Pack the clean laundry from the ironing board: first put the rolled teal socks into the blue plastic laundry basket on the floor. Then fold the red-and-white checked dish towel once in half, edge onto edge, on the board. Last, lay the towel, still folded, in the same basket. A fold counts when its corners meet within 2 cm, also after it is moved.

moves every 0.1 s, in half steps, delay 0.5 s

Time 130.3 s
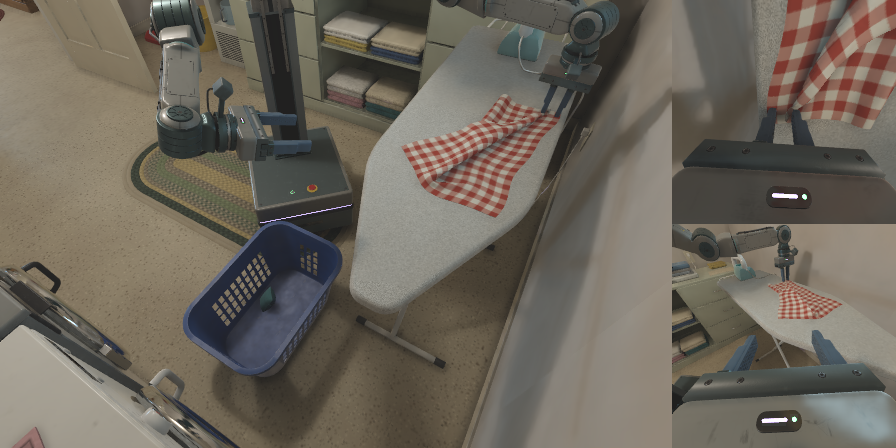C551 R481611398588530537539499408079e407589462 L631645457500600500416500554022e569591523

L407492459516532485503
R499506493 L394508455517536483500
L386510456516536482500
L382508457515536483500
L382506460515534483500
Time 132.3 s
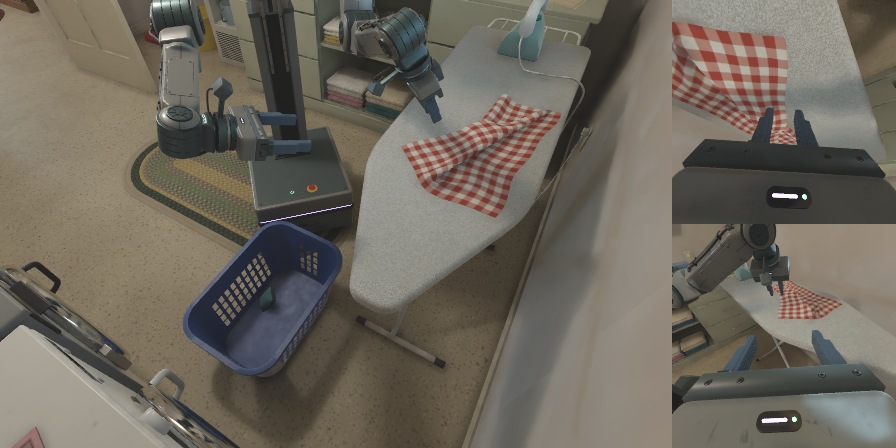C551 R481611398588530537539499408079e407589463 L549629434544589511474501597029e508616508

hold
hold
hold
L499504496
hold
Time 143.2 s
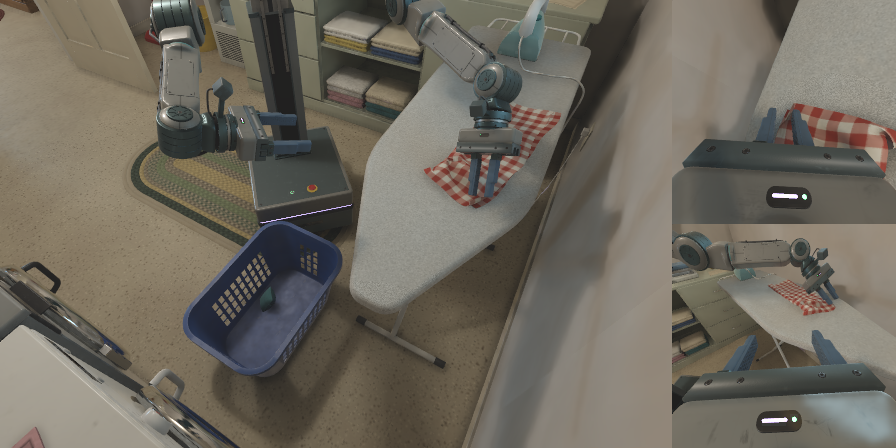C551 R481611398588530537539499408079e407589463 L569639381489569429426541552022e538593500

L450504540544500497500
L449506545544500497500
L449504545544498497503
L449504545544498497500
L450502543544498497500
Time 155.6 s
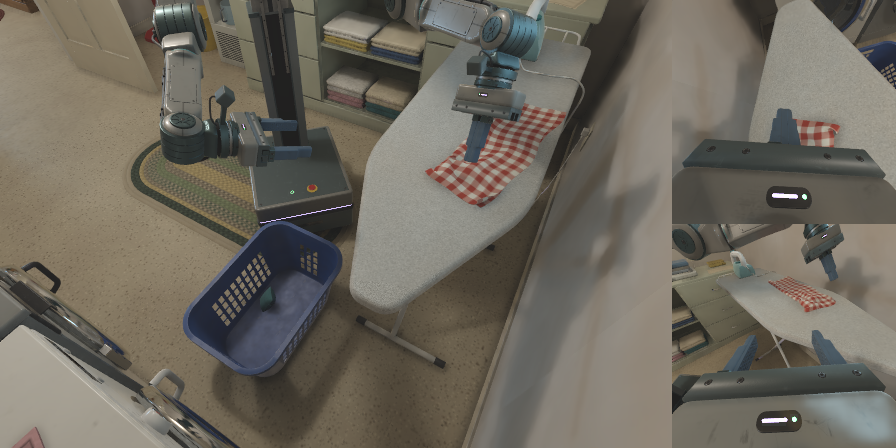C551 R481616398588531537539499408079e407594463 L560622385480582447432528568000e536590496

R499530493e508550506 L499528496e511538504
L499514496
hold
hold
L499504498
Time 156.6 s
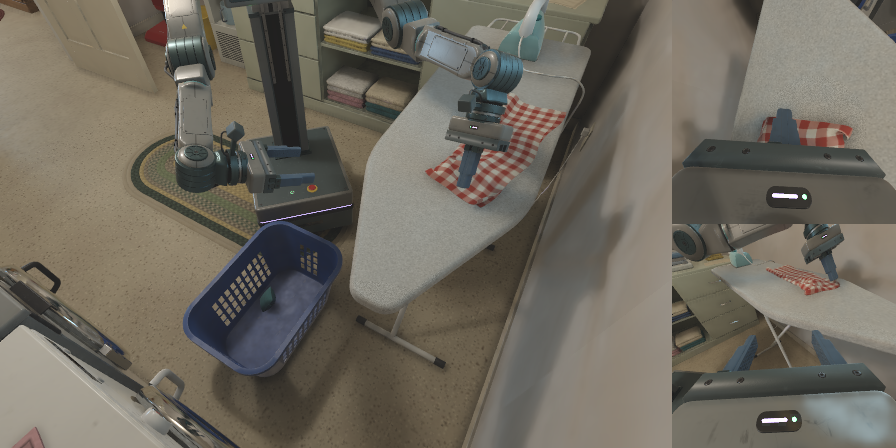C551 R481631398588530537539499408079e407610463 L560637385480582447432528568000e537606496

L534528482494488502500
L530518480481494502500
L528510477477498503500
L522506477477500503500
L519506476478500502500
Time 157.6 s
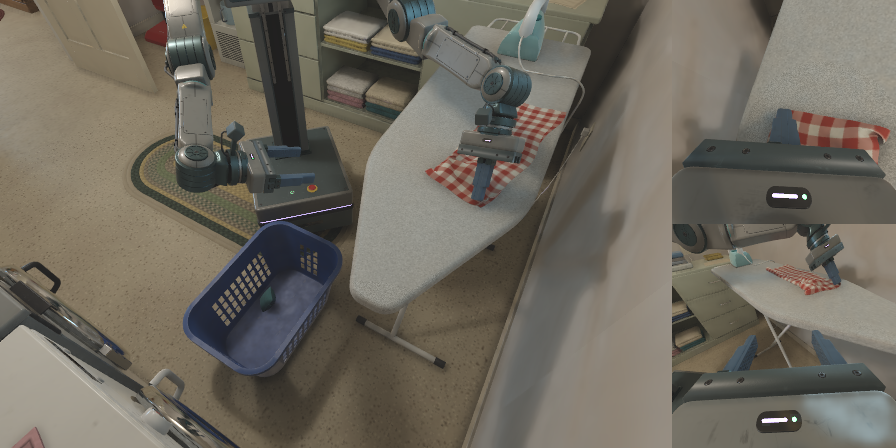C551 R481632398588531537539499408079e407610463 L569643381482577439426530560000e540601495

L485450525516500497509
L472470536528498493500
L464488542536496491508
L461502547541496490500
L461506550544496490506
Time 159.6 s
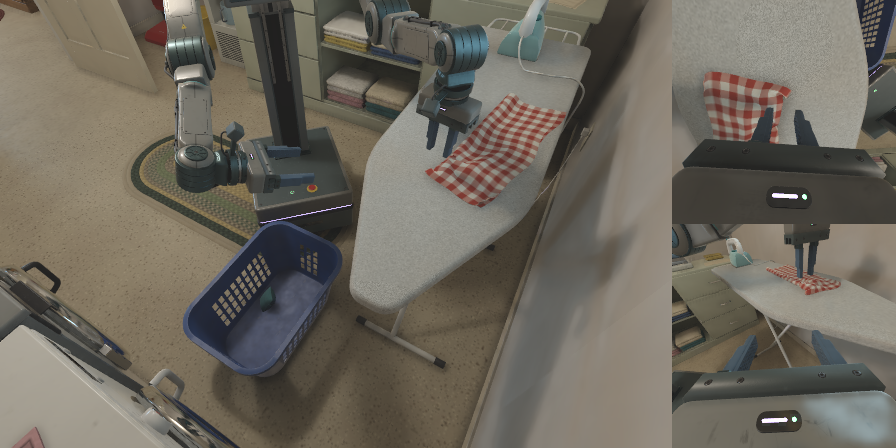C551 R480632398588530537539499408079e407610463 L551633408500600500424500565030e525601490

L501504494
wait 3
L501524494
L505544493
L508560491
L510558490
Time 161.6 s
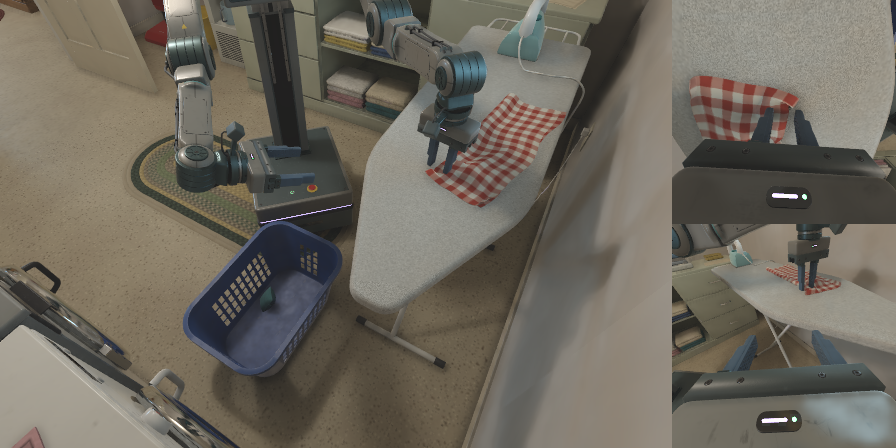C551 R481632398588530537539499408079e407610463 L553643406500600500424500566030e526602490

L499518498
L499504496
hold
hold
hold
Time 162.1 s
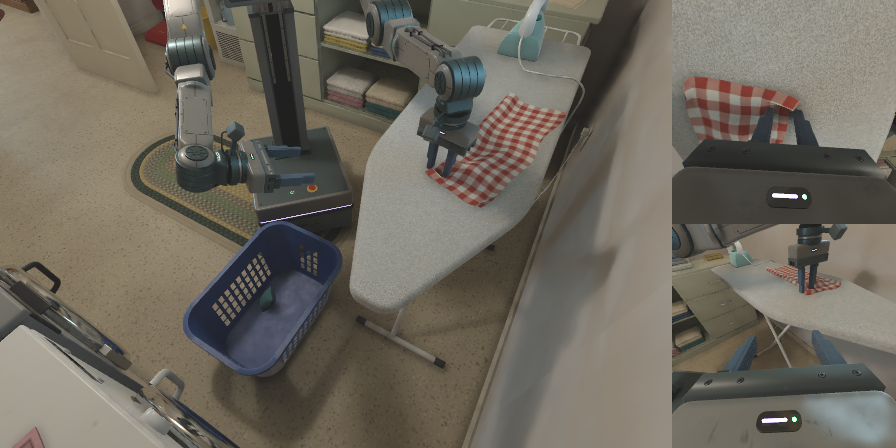C551 R481632398588530537539499408079e407610463 L553646406500600500424500565030e526602491

hold
hold
L505506491
L511508486501500502470
L511508486
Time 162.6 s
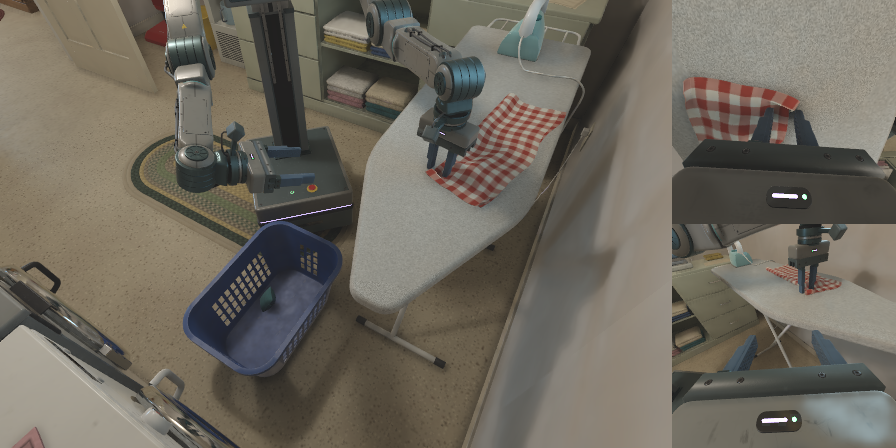C551 R481632398588530537539499408079e407610463 L553646406500600500424500566029e526602491

hold
hold
L501508494
hold
L499508496
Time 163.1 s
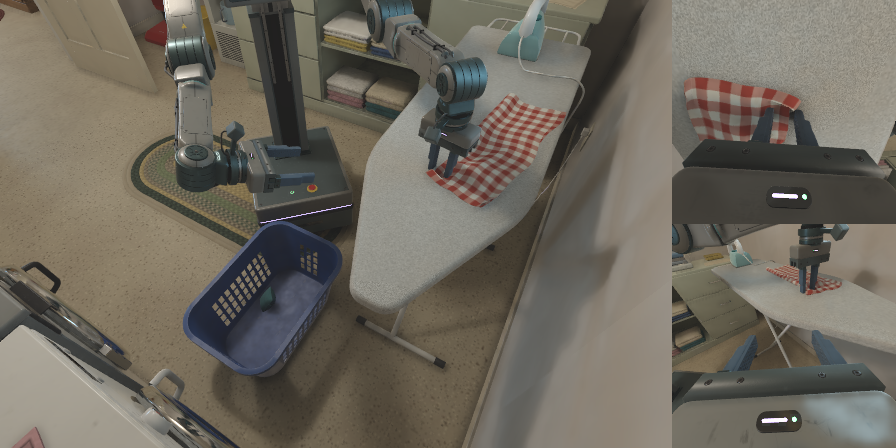C551 R480632398588530537539499408079e407610463 L554646405500600500424500565029e526600490

hold
hold
R532490510500496500500 L499484496
R563474526502492499500 L497460497
R587462540502488499500 L494440499497502503500
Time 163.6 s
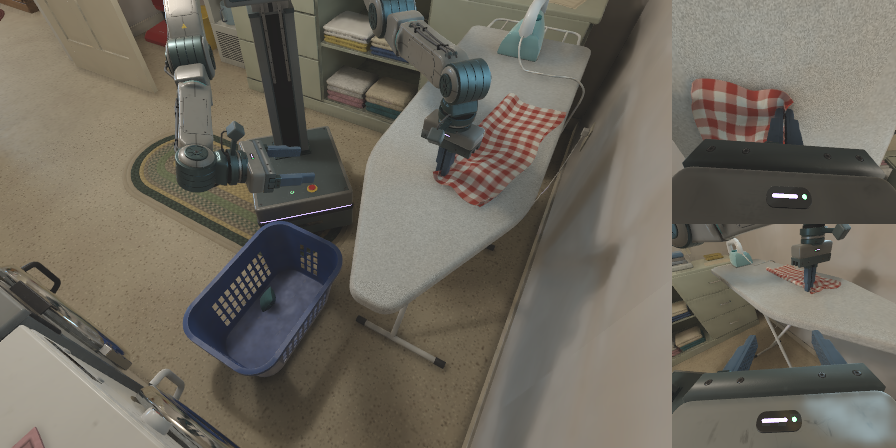C551 R481632398588530537539499408079e407610463 L555646405500600500424500566002e527597489

R591458545502488499500 L491438505494502508500
R589458546500488500500 L482446510485504517500
R588460544500488500500 L475454510479506525500
R589460543502486499500 L467462514474508531500
R586460539502488499500 L467464517472510536500
R560474526 L466464518472510536500
R527488511500496500500 L466462518472510536500
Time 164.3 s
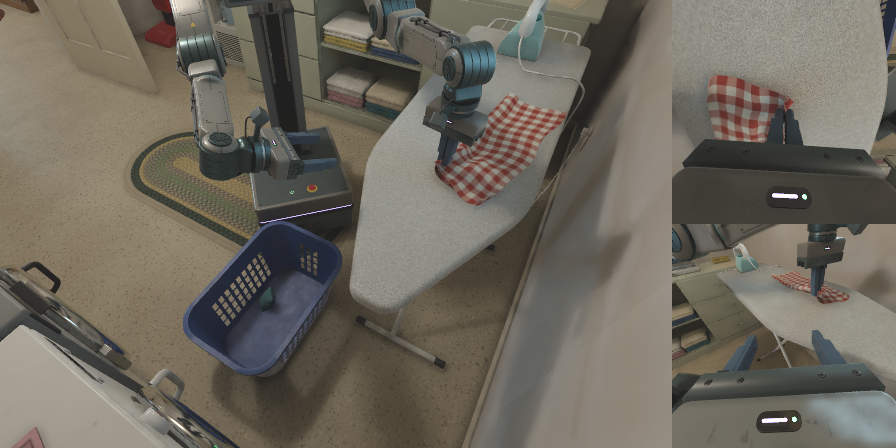C551 R493626404586530542544500410079e415609465 L554637405498600498425500566002e528598489

L461462519472510536500
R496504495 L462462520471510534500
L464462519469510535500
L468460521471508537500
L468458521471508537500
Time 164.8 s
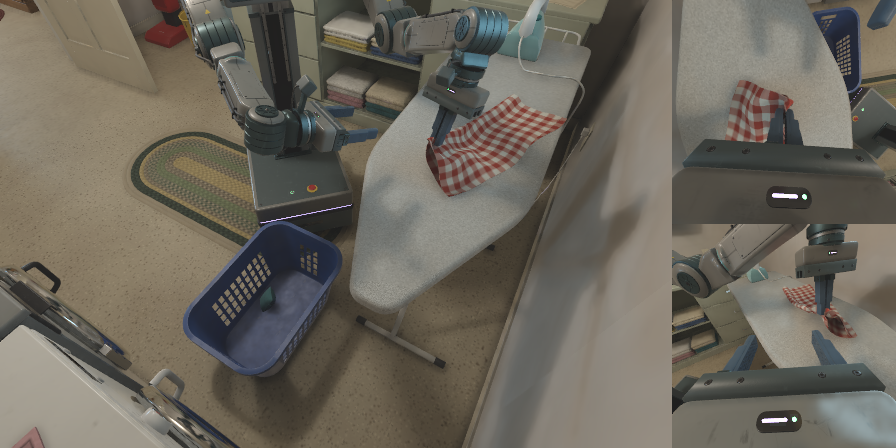C551 R512616414582529550552500415079e426601466 L548627409475595480430496571002e532611496

L466458522472510536500
R499504496 L465458521472510536500
L465458521472510536500
L466458522469510535500
L468458524469510535500
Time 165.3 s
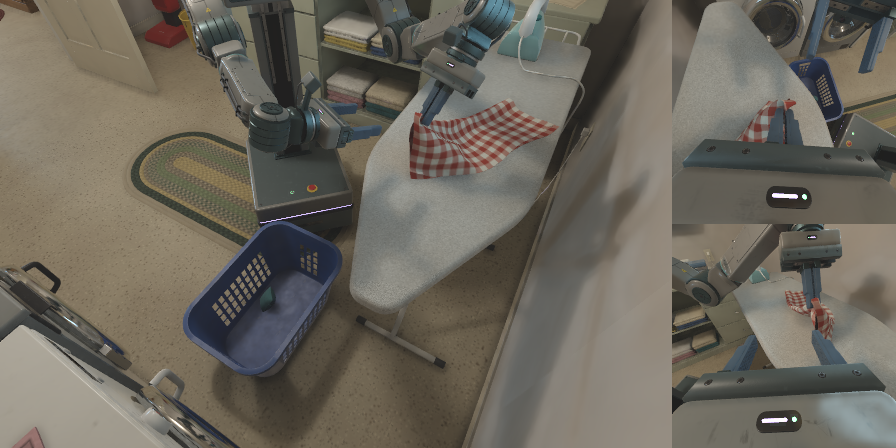C551 R513616414581529550553500415079e427601466 L540618414450579463436495577002e539621505

L468456524469510535500
L472458523473508533500
L479472515481506524500
hold
L496498498
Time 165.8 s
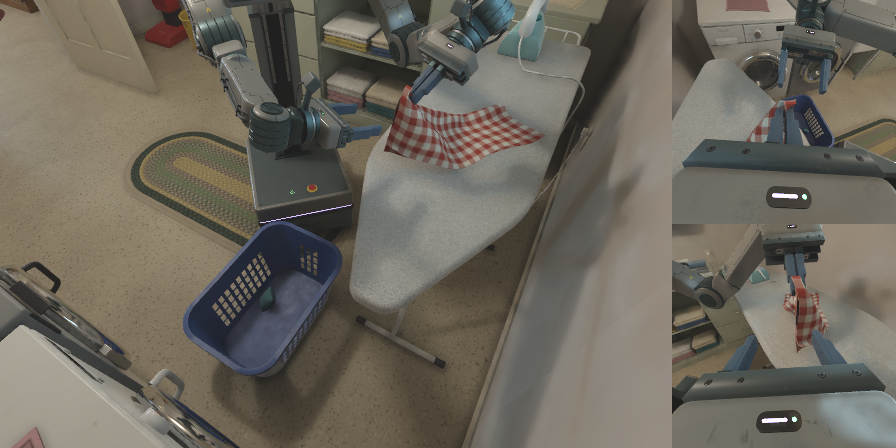C551 R513616414581529550553500415079e427601466 L533607419430553453442497582002e544629514

hold
hold
hold
hold
hold
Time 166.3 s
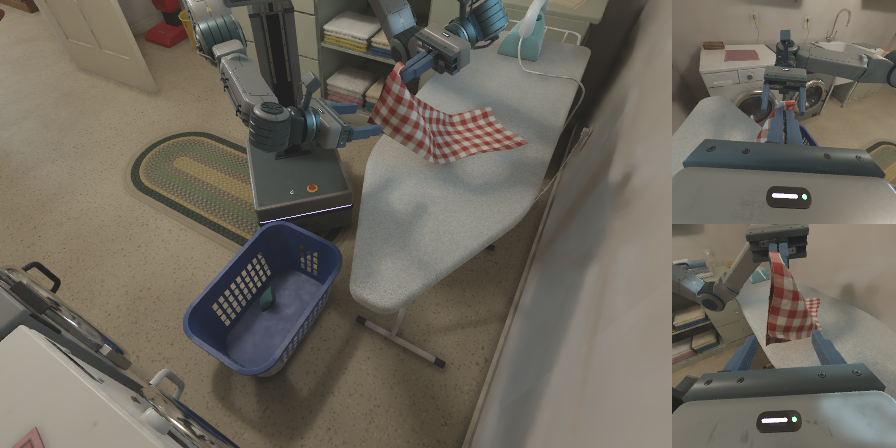C551 R513616415581529550553500415079e427601466 L528599424419528449447500585002e546634521

hold
hold
hold
hold
hold
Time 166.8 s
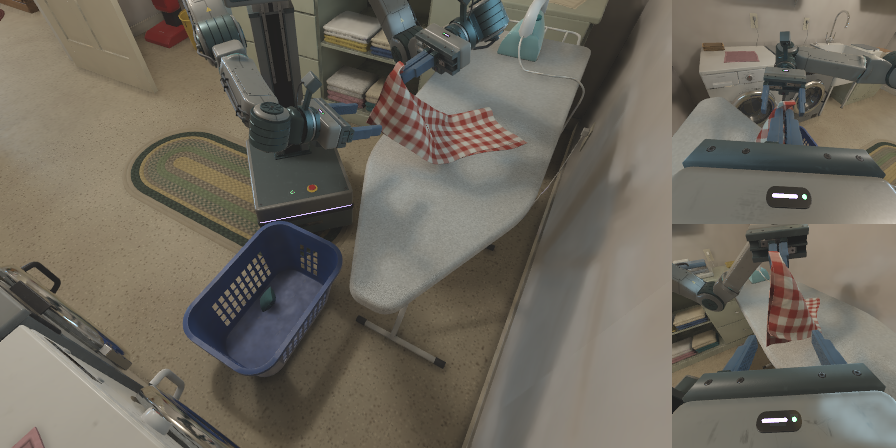C551 R513616414581529550553500415079e427601466 L528599424418528449447500585002e547634521

L497504497500498484500
L497504497500494469500
L497502497499490457500
L497502497499488454500
L497502497499488454500
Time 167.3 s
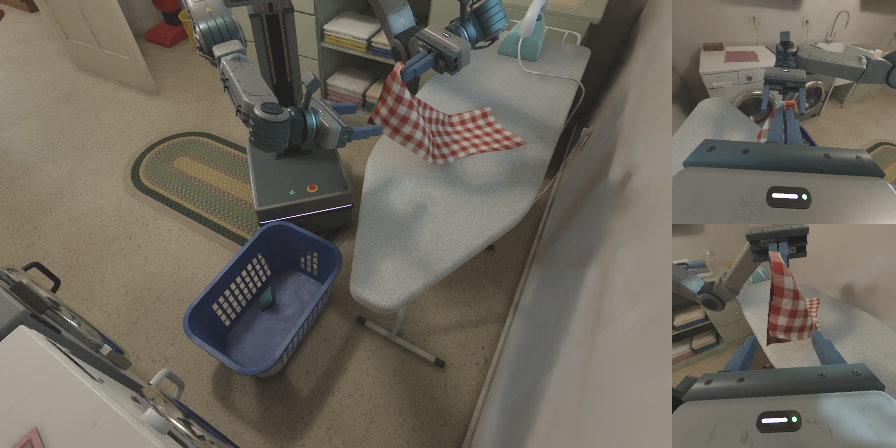C551 R513616414581529550553500415079e427601466 L528599424418528449447500585002e547634521

L497504497499488454500
L499504496499490454500
L499504496499490454500
L500502497499490454500
L499502498498488453500
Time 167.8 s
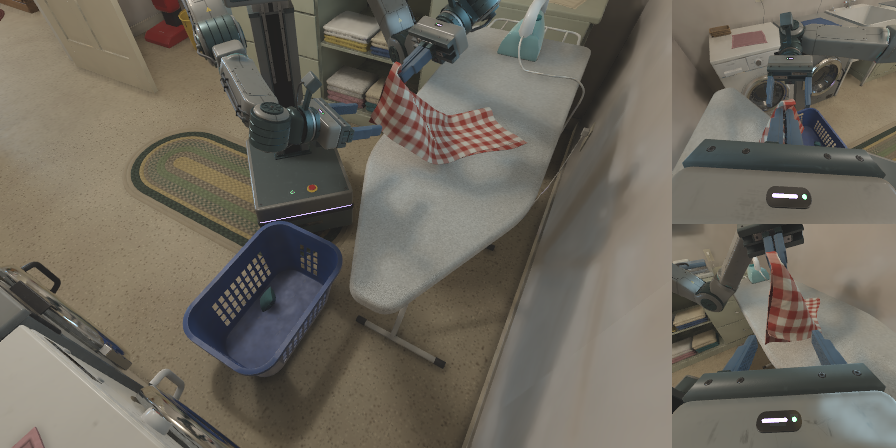C551 R513616414581529550553500415079e427601466 L528599424433549444444516581002e543633518

L497502497498488453500
L497504497499488454500
L497504497499488454500
L499502498500490456500
L499502498500492469500
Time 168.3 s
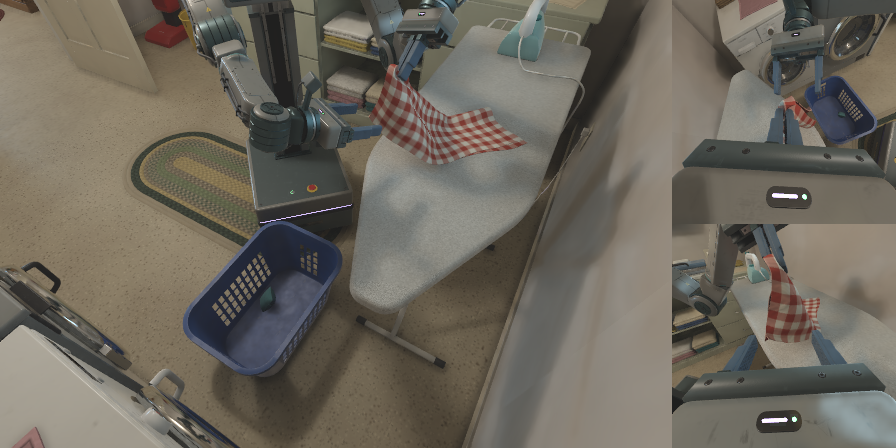C551 R513616414581529550553500415079e427601466 L528599424455566439446535577002e537632513

hold
hold
hold
L499504496
hold
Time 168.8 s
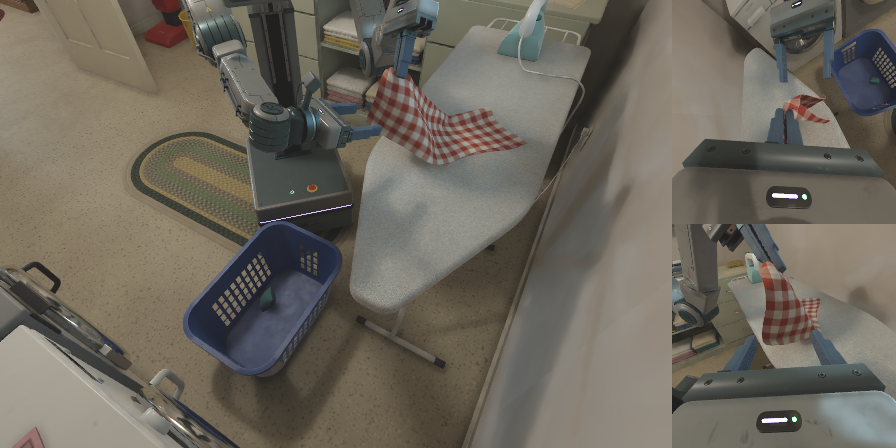C551 R513616414581529550553500415079e427601466 L528599424485575436455553572002e522633508

hold
L496502495
L496504495
hold
hold
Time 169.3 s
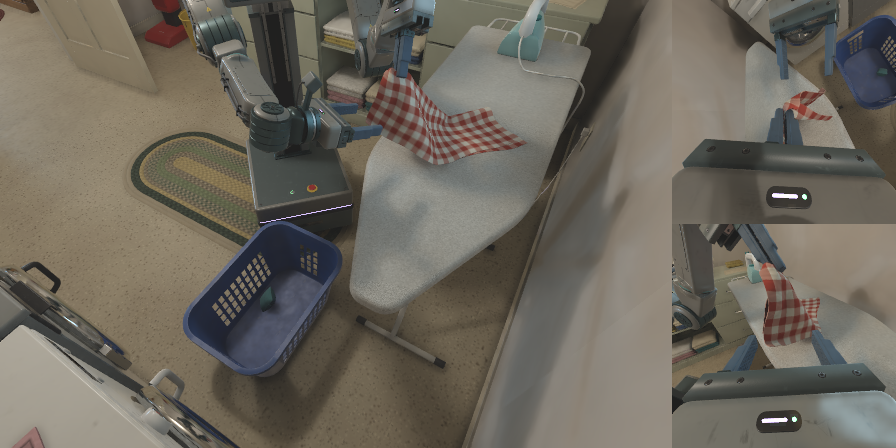C551 R513616414581529550553500415079e427601466 L528599424489576436456554572002e519633507

hold
hold
hold
hold
hold
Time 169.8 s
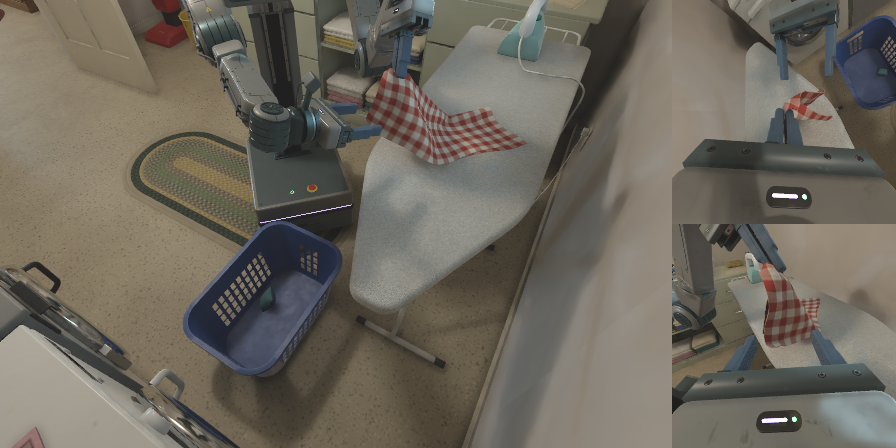C551 R513616414581529550553500415079e427601466 L528599424489576436456554572002e519633507

R483504485501514502503 L496502495
R467504475501528502500 L495504491
R450504471501538502500 L483508475508500504500
R448502471500540500500 L471510459516500510500
R448502471500540500500 L463512448523500515500
R449504469501542502500 L463514445525500515500
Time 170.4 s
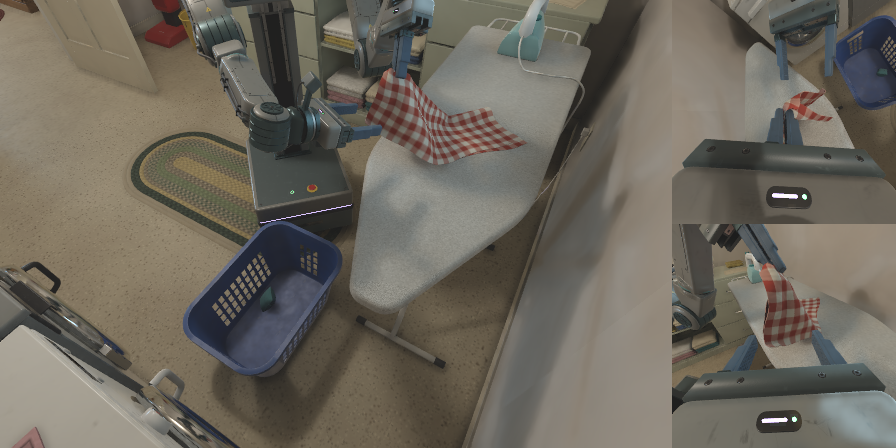C551 R513616414581529550553500415079e427601466 L528599424489576436456554572002e519633507

R449504469501542502500 L463516445525500515500
R448502471500540503500 L466514445524500514500
R445502470498540501500 L463514445523498515500
R446502469498540501503 L463512445524498517500
R445504467500540500500 L462514444524500517500
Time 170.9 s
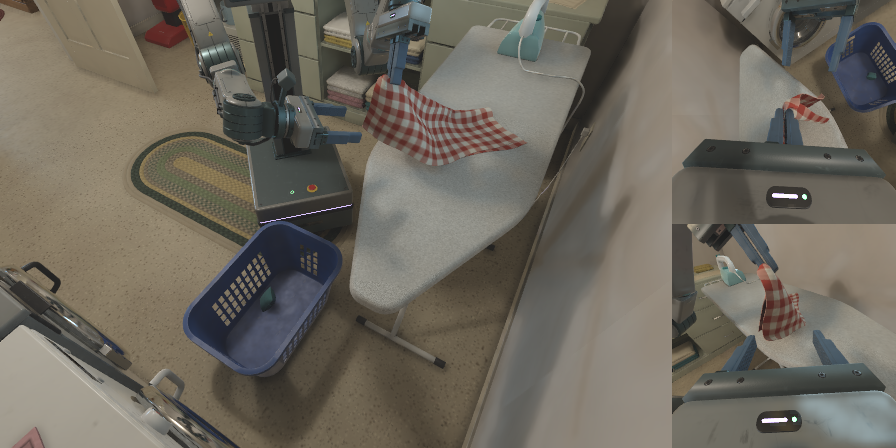C551 R504616409591531528529500404082e420621474 L524600418485580442454546576002e516628502

R448504471500538500500 L463512445525500515500
R462504479500526500500 L463514445525500515500
L465512448523500515500
L475508463516500510500
hold
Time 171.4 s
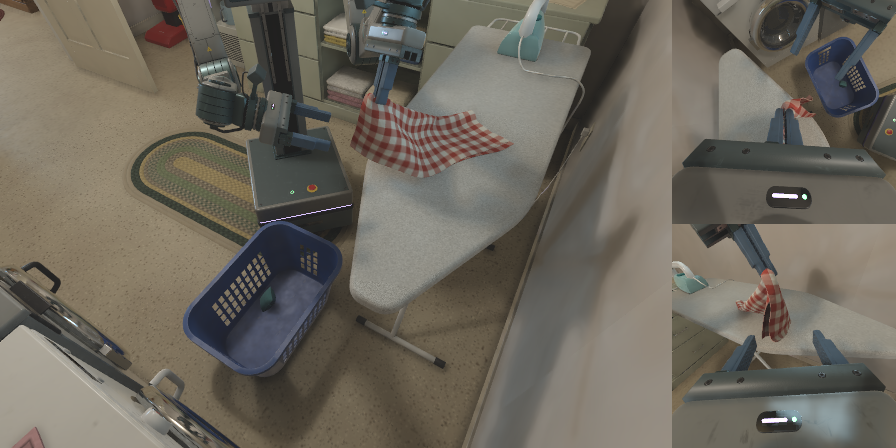C551 R492616403595532498498500400082e413635482 L516603407475587458449525582002e513616494

hold
hold
hold
hold
hold
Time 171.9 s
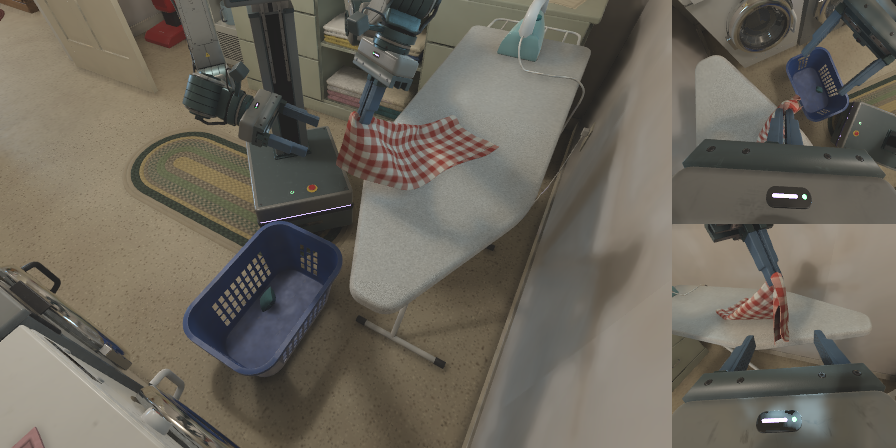C551 R485615399593532482481500402085e410640486 L509605396465590474448504585002e512600487

hold
L500504497
L500504497
hold
hold
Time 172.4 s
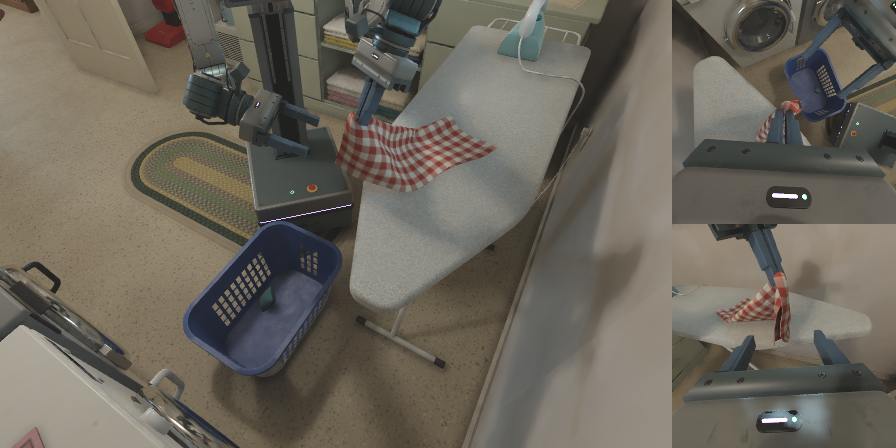C551 R485615400593532482481500402085e410640486 L508605396465590475448503585002e512599486

L499504496
hold
hold
hold
hold
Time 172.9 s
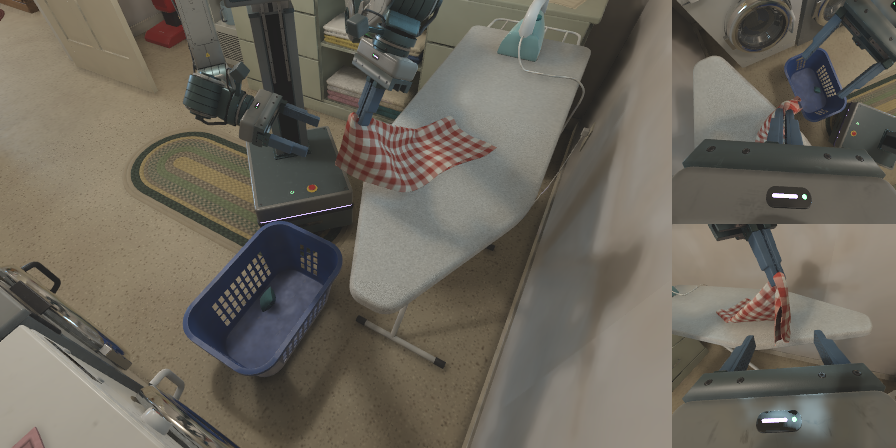C551 R485615400593532482481500402085e410640485 L509605396465590475448503585002e512599486

hold
hold
R523544499500500500490
R547582500500500500485
R568596498
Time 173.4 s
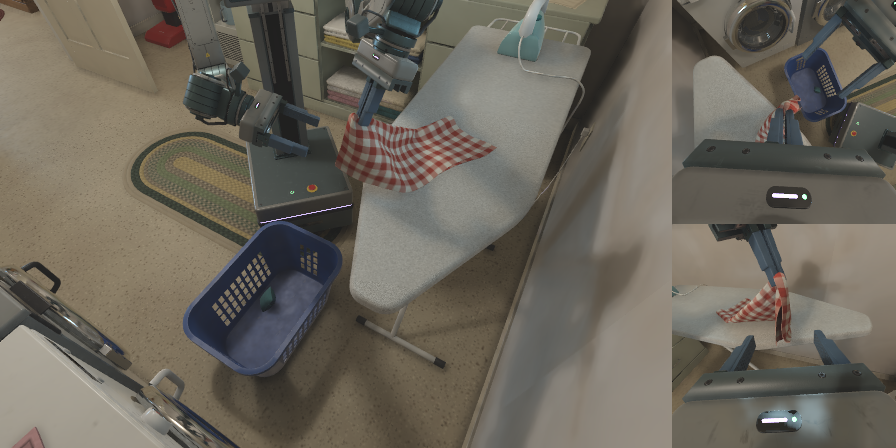C551 R485615400593532482481500402085e410640485 L509605396465590475448503585002e512599486

R575580491500502500481
R577558484
R573544482501500502477
R550528485
R524518491500500500475
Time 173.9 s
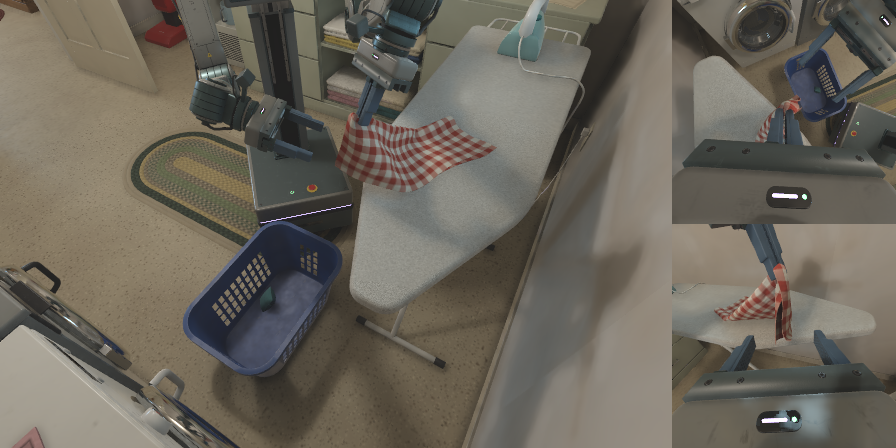C551 R489621400593532482481500402085e412641488 L508605396465590475448504585002e512599486

hold
R497508497
hold
R497506497500500500490
R497504497500500500490
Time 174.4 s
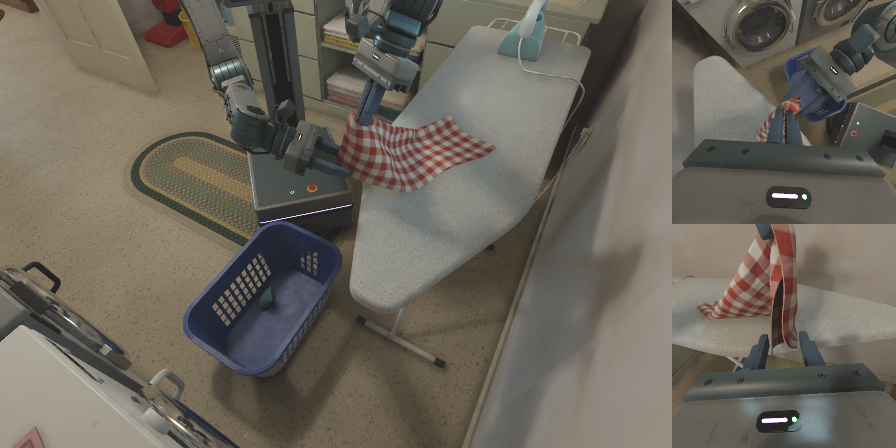C551 R505634398593533482481500402043e421637488 L509605396465590475448503585002e512599486

R499504498500500500495
R499504498500500500495
hold
hold
hold
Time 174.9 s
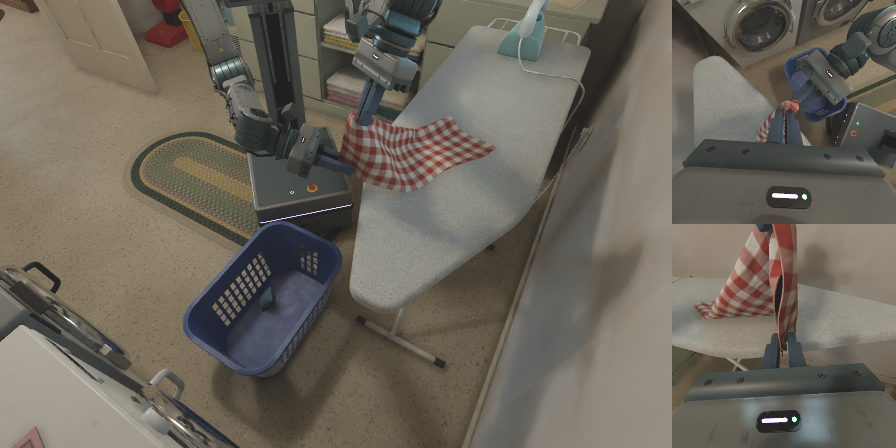C551 R505635397593532482481500402010e421637488 L509605396465590475448503585002e512599486

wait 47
R499502498
hold
hold
hold
R499504498502500499540
R497504497502500499540
R499504496501500502540
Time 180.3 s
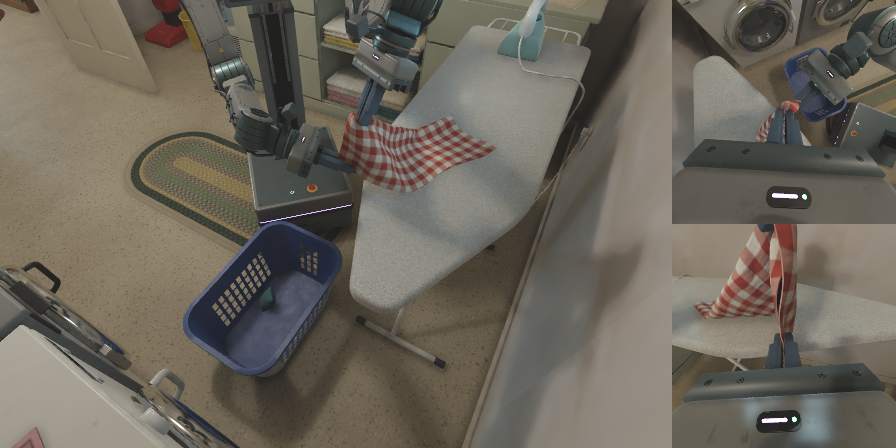C551 R505635398593532481480500402003e421638489 L509605396465590475448503585002e512599486

R499504496501500502540
R500504497500500500540
R499504498500500500530
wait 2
R500500497
R503476495
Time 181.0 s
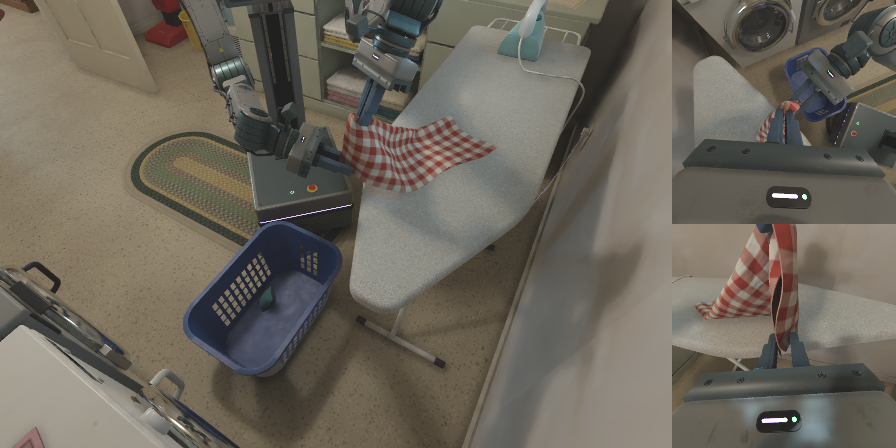C551 R505634397593533482480500402028e421637488 L509605396465590475448503585002e512599486

R506448492
R511428491
R509428492502500499500
R506450492
R502478496
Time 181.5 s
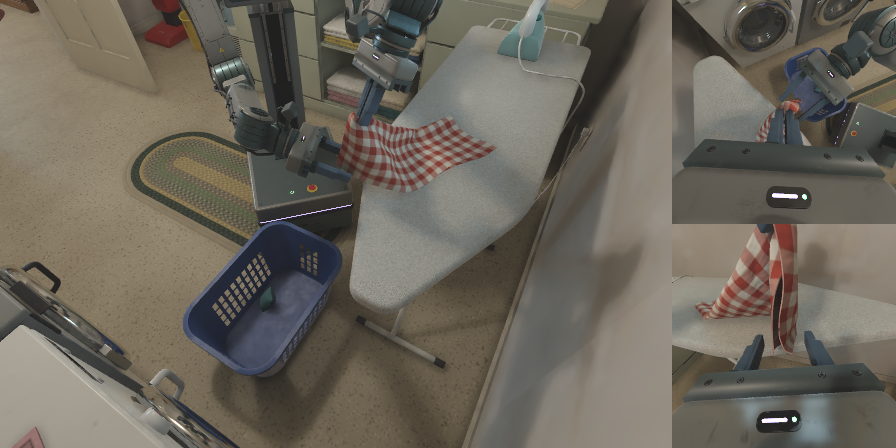C551 R505634398593533482480500402058e421637488 L509605396465590475448503585002e512599486

hold
hold
hold
hold
hold
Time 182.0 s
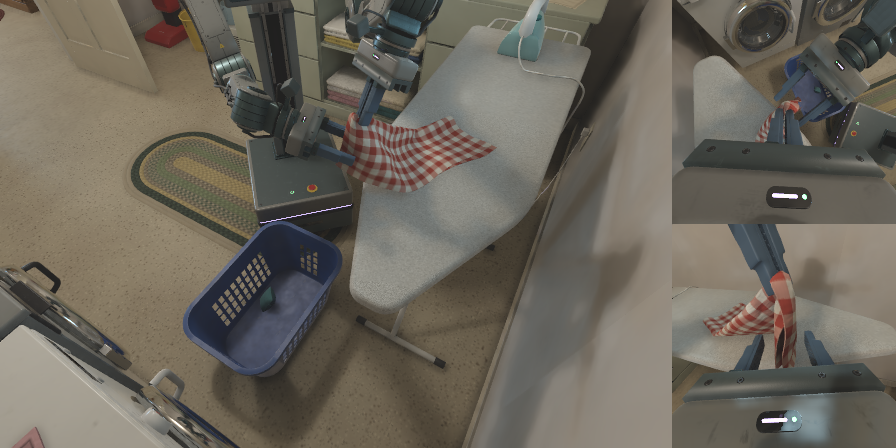C551 R507621397593533482480501402058e424633485 L509605396465590475448503585002e512599486

R503504495500498500492
R506506492498498501460
R506504492497498500460
R503506495498500501460
R500504497500500500460
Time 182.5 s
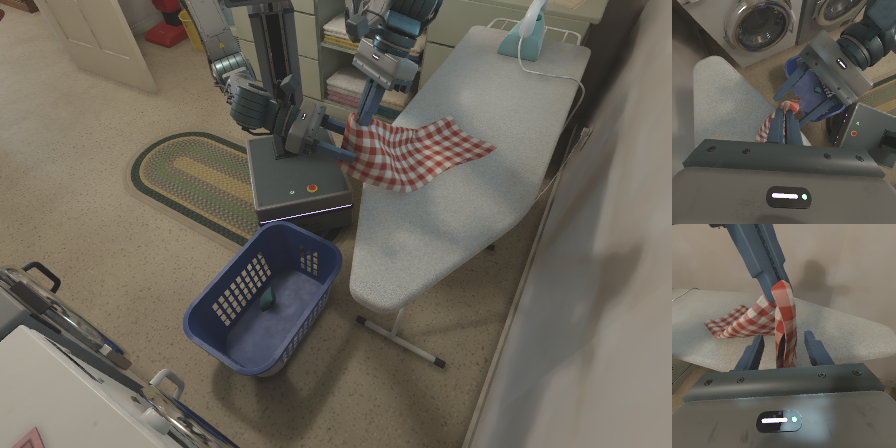C551 R507620397593533482480501402058e424633485 L509605396465590475448503585002e512599486

R499504498500500500471
hold
R497504497
hold
hold
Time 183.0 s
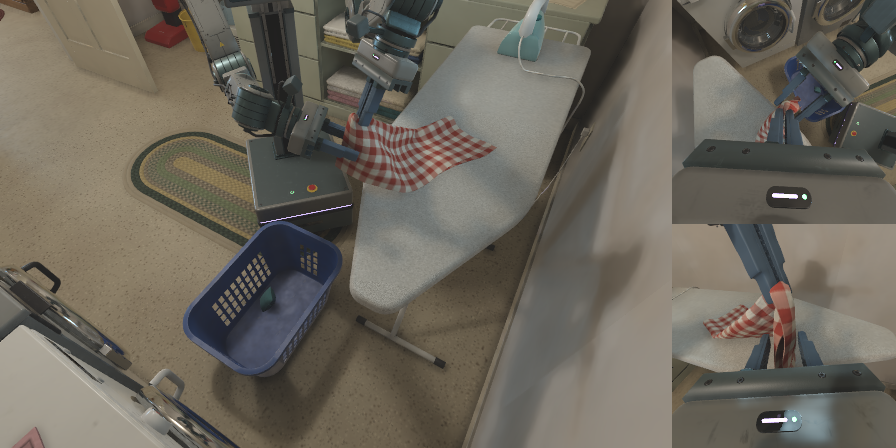C551 R508620396593533482481500402029e424631484 L509605396465590475448503585002e512599486

hold
hold
hold
hold
hold
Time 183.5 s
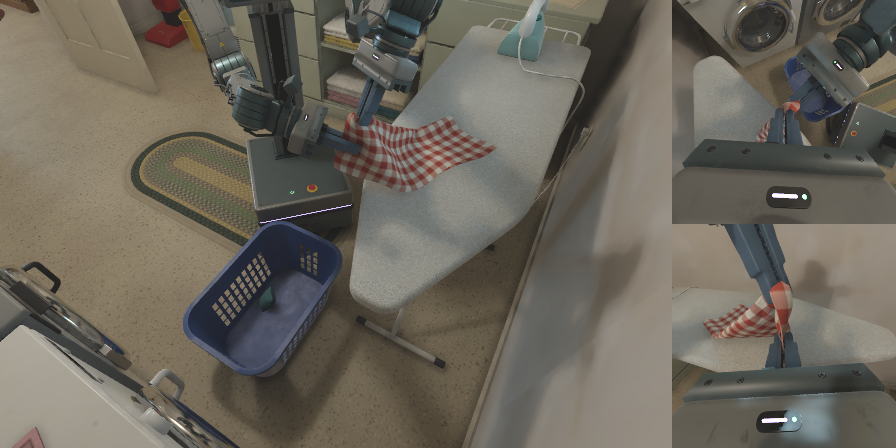C551 R508620396593533482481499402003e424632484 L509605396465590475448503585002e512599486

hold
hold
L499504496500500500523
hold
hold
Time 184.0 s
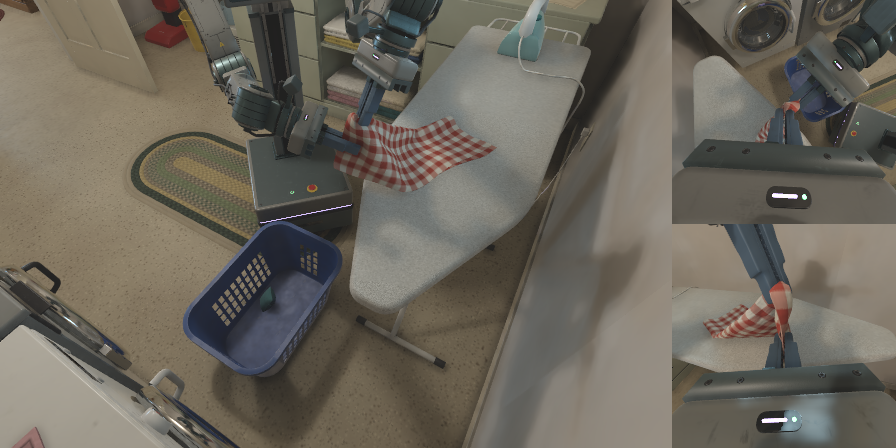C551 R508620396593533482481499402003e424632484 L509605396465590475448503585002e512599486

hold
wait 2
L499502498500500500507
L504480502500500503500
L514444507498500504508
L523412512498500507500
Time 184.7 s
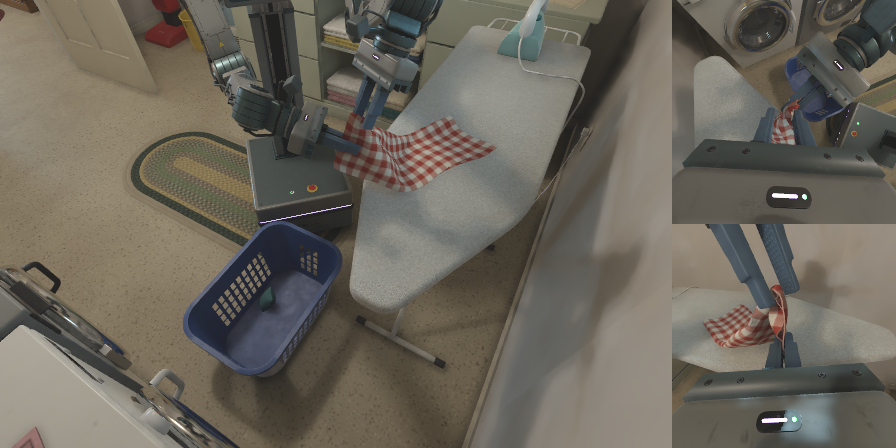C551 R508620396593533482481499402003e424632484 L509605395465590474448504585025e512599486

L527396517496500508500
R487484497501504504500 L520418515
R471452493499508511500 L511454507
R456424490497510518500
R447412489498512523500
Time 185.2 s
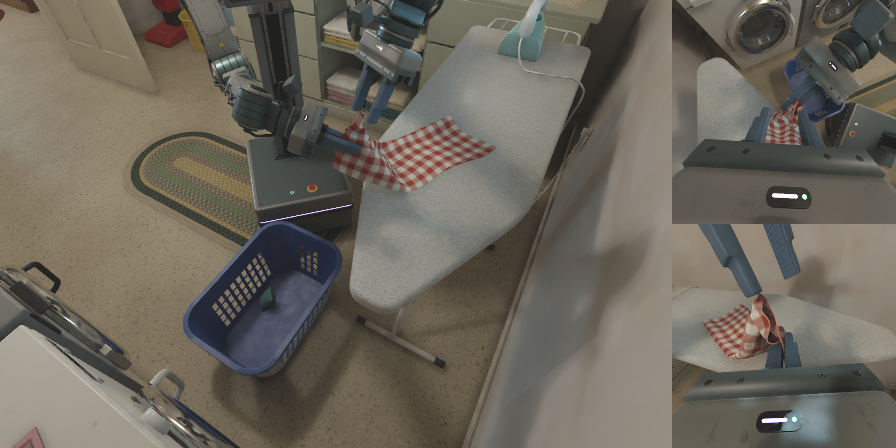C551 R508620396593533482481499402003e424632484 L510599397463589474448503585040e513598486

R444410489498512523500
R444410489498512523500
R444410489498512523500
R446410490498514523500
R444412489498514523500
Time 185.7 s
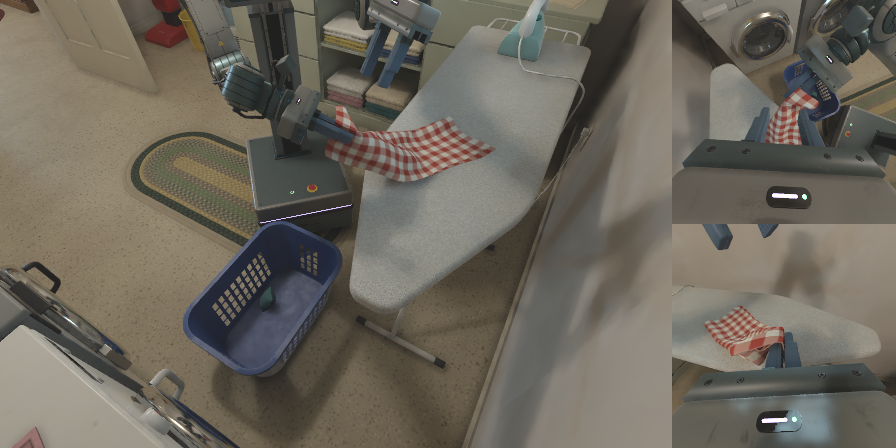C551 R503611395589539478477497403003e424630483 L514586399460588473448503585040e518590485

R441412488498512523500
R439412488498512523500
R434414489498512523500
R430418487498514523500
R426422485496514524500
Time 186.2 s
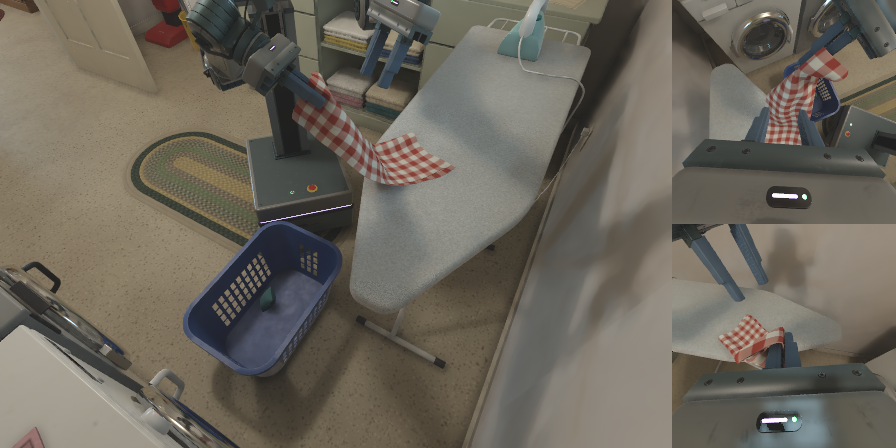C551 R491590394579553469469490405003e424621476 L514586399460588473448503585040e518590485

R418430482497514525500
R408442479497514528500
R397466475496516527500 L489522509492500506500
R392492472493516526500 L473550527481502518500
R391522468493514526500 L459576551472504526500
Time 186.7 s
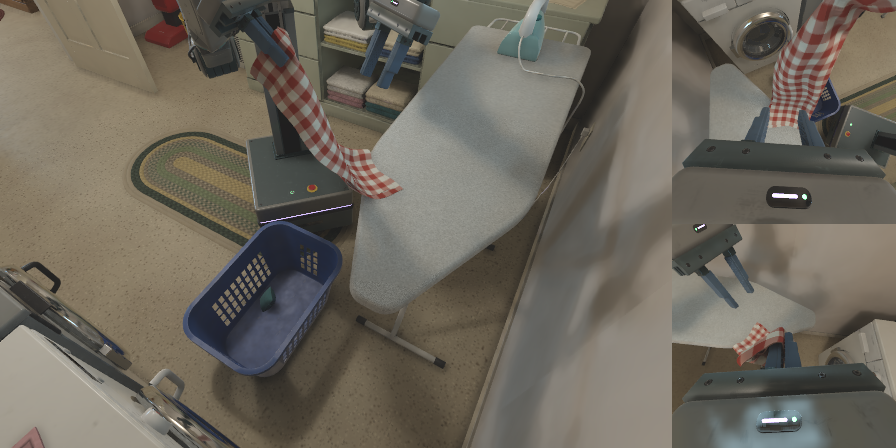C551 R477571392565565461462483409003e422608467 L514586399460588473448503585040e518590485

R395544467495514525500 L452584565468504531500
R404562468493514523500 L448580579467504532500
R411572470492514522500 L446576588467504532500
R420586472493514523500 L446568598468504531500
R430594474496514524500 L445560604471504531500
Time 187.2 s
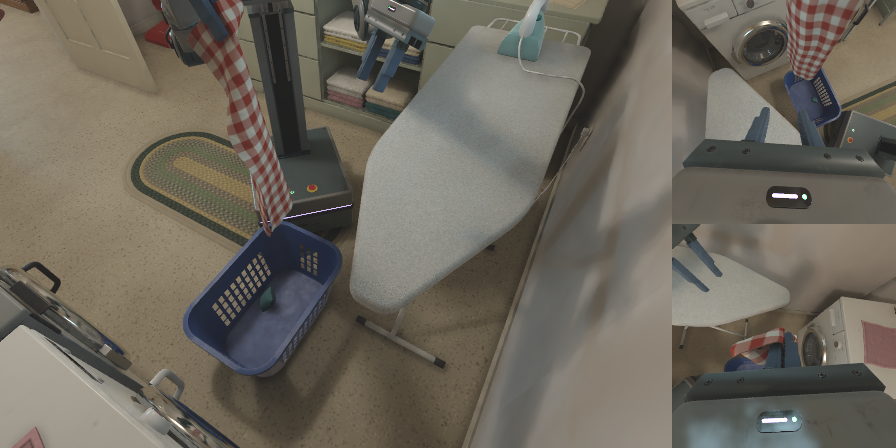C551 R456561387546574452457471414003e415597460 L511591402455583467448506585040e518598487

R443606477497514525500 L445552607471504531500
R454612481499514524500 L448546610473506530500
R462616482499514524500 L447540613474506529500
R466616484498514523500 L448532617477506529500
R467616485498514523500 L445526620477506529500
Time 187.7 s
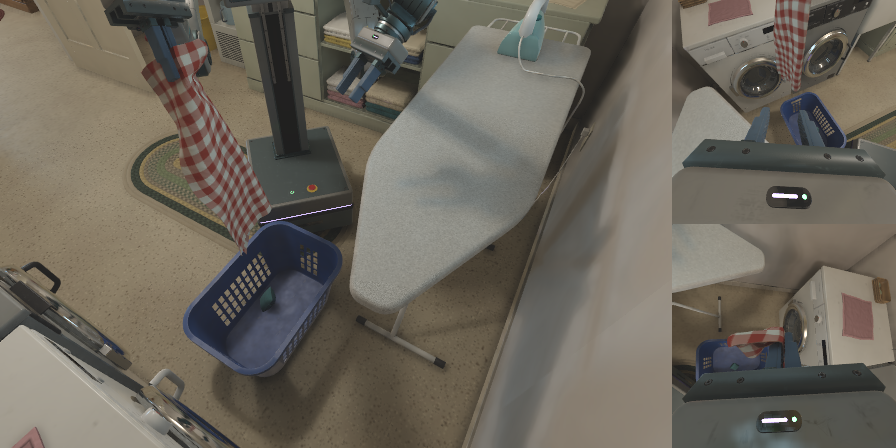C551 R435577381525579444455458421003e406608462 L499608424436557449447515583040e516640513

R467616485498512523500 L448520620477506529500
R467616485499512524500 L459512595482506522500
R469616484499514524500 L476508553
R469616484498514523500 L490504516
R468618483498514523500
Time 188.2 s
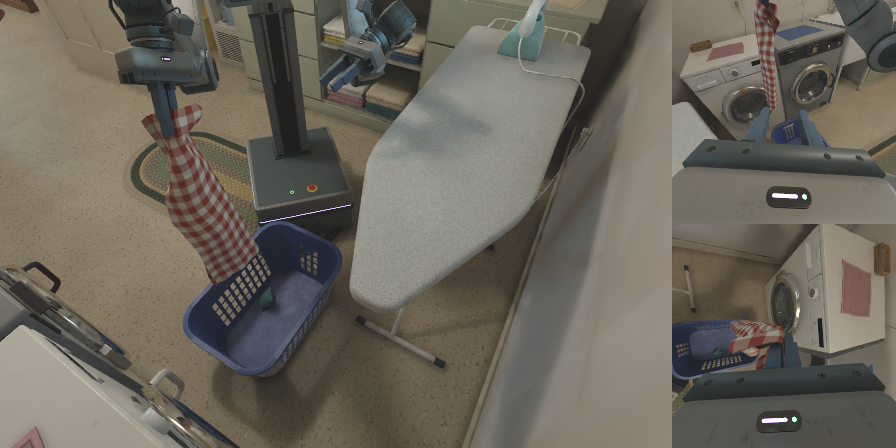C551 R427599378506581442455450426003e405620468 L489615447425534443446520582040e513658537

R469618484498512523500
R469614487498512523500
R470612488498512523500
R469614487498514523500
R469614487499514524500
